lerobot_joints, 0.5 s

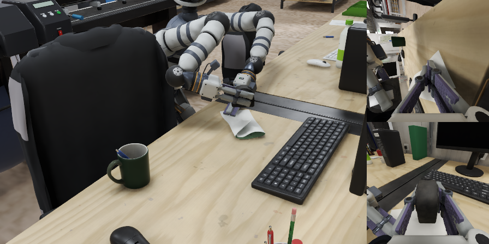R joints 140 -13 -67 118 -51 114 -130, 500 -313 111, 81 50 -31, 53 -85 0, 31. L joints 128 -4 61 83 19 -7 -4, 420 -265 18, 6 -89 -45, -3 45 -89, 0. Torso joints 358. Camera 982 -1301 594, -53 71 -46, 81 58 -4
{"right_j1.pos": 139.9, "right_j2.pos": -12.6, "right_j3.pos": -66.7, "right_j4.pos": 118.2, "right_j5.pos": -50.9, "right_j6.pos": 114.0, "right_j7.pos": -130.1, "right_grip.pos": 26, "left_j1.pos": 128.3, "left_j2.pos": -4.1, "left_j3.pos": 61.2, "left_j4.pos": 82.6, "left_j5.pos": 19.5, "left_j6.pos": -6.8, "left_j7.pos": -4.3, "left_grip.pos": 0, "t1.pos": 357.9}

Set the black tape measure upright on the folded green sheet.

{"right_j1.pos": 139.0, "right_j2.pos": -9.0, "right_j3.pos": -62.4, "right_j4.pos": 116.6, "right_j5.pos": -51.4, "right_j6.pos": 111.9, "right_j7.pos": -134.9, "right_grip.pos": 0, "left_j1.pos": 128.3, "left_j2.pos": -4.5, "left_j3.pos": 60.7, "left_j4.pos": 82.3, "left_j5.pos": 19.7, "left_j6.pos": -7.1, "left_j7.pos": -4.0, "left_grip.pos": 0, "t1.pos": 357.9}
